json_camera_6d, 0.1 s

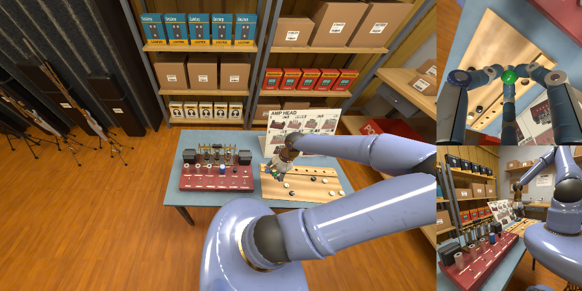R 284 141 728, 1 61 79, -2 -79 61, 18, tips 0 -18 146, 15 9 146, -14 8 146. Base. Head 0 52. Camera 795, 0 -61 -79
{"arm": {"position": [0.284, 0.141, 0.728], "rotation": [-1.000, 0.022, -0.006, -0.021, -0.789, 0.614], "gripper": 0.018, "thumb": [0.000, -0.018, 0.146], "index": [0.015, 0.009, 0.146], "middle": [-0.014, 0.008, 0.146]}, "base": [0.000, 0.000, 0.000], "head": [0.001, 0.909]}

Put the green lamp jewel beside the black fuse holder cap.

{"arm": {"position": [0.235, 0.128, 0.741], "rotation": [-0.996, 0.072, -0.056, -0.091, -0.786, 0.611], "gripper": 0.004, "thumb": [0.000, -0.008, 0.142], "index": [0.003, 0.001, 0.139], "middle": [-0.001, 0.001, 0.139]}, "base": [0.000, 0.000, 0.000], "head": [0.001, 0.909]}
